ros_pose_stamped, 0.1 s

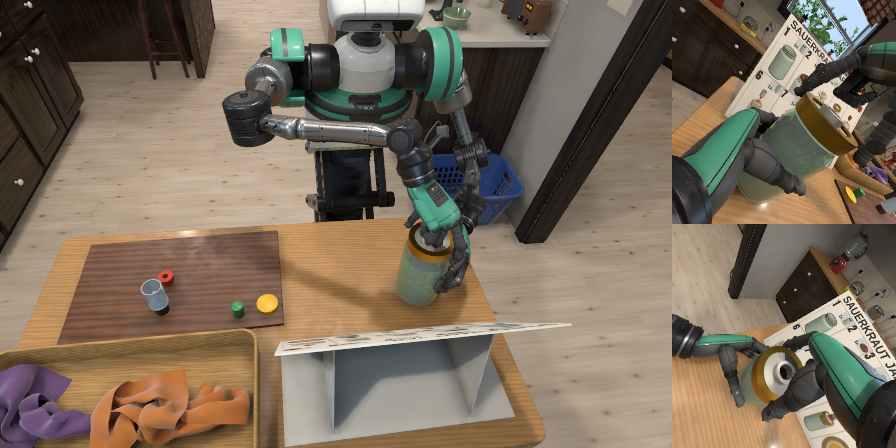R 583 44 174, -1 -1 -100, 81 59 -1, 96, tips 15 -11 123, 24 104 125, 6 105 125, -10 40 66, -21 39 60. L 583 50 90, 28 -94 -20, -96 -29 -1, 94, tips 15 9 124, 21 -101 126, 4 -99 126, -12 -99 123, -28 -94 107. Base. Camera 1069 -251 760, -67 14 -73, 15 99 5
right_pose: {position: {x: 0.5831, y: 0.0438, z: 0.1742}, orientation: {x: -0.452, y: -0.892, z: 0.006, w: 0.001}}
right_gripper: {position: 0.0960}
right_thumb: {thumb_x: 0.0147, thumb_y: -0.0106, thumb_z: 0.1234}
right_index: {index_x: 0.0240, index_y: 0.1045, index_z: 0.1247}
right_middle: {middle_x: 0.0062, middle_y: 0.1054, middle_z: 0.1254}
right_ring: {ring_x: -0.0100, ring_y: 0.0400, ring_z: 0.0660}
right_little: {little_x: -0.0210, little_y: 0.0387, little_z: 0.0598}
left_pose: {position: {x: 0.5832, y: 0.0497, z: 0.0896}, orientation: {x: 0.621, y: -0.465, z: 0.509, w: 0.374}}
left_gripper: {position: 0.0939}
left_thumb: {thumb_x: 0.0146, thumb_y: 0.0087, thumb_z: 0.1240}
left_index: {index_x: 0.0206, index_y: -0.1012, index_z: 0.1255}
left_middle: {middle_x: 0.0038, middle_y: -0.0991, middle_z: 0.1257}
left_ring: {ring_x: -0.0125, ring_y: -0.0987, ring_z: 0.1226}
left_little: {little_x: -0.0279, little_y: -0.0941, little_z: 0.1074}
base: {forward: 0.0000, left: 0.0000, turn_left: 0.000}

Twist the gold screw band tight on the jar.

right_pose: {position: {x: 0.5857, y: 0.0437, z: 0.1738}, orientation: {x: -0.381, y: -0.925, z: 0.002, w: 0.000}}
right_gripper: {position: 0.0871}
right_thumb: {thumb_x: 0.0147, thumb_y: -0.0021, thumb_z: 0.1243}
right_index: {index_x: 0.0240, index_y: 0.0985, index_z: 0.1258}
right_middle: {middle_x: 0.0062, middle_y: 0.1005, middle_z: 0.1254}
right_ring: {ring_x: -0.0101, ring_y: 0.0402, ring_z: 0.0657}
right_little: {little_x: -0.0207, little_y: 0.0386, little_z: 0.0599}
left_pose: {position: {x: 0.5836, y: 0.0492, z: 0.0893}, orientation: {x: 0.622, y: -0.464, z: 0.508, w: 0.374}}
left_gripper: {position: 0.0789}
left_thumb: {thumb_x: 0.0146, thumb_y: -0.0200, thumb_z: 0.1275}
left_index: {index_x: 0.0203, index_y: -0.0895, index_z: 0.1283}
left_middle: {middle_x: 0.0038, middle_y: -0.0847, middle_z: 0.1254}
left_ring: {ring_x: -0.0123, ring_y: -0.0944, ring_z: 0.1233}
left_little: {little_x: -0.0279, little_y: -0.0941, little_z: 0.1076}
base: {forward: 0.0000, left: 0.0002, turn_left: 0.000}
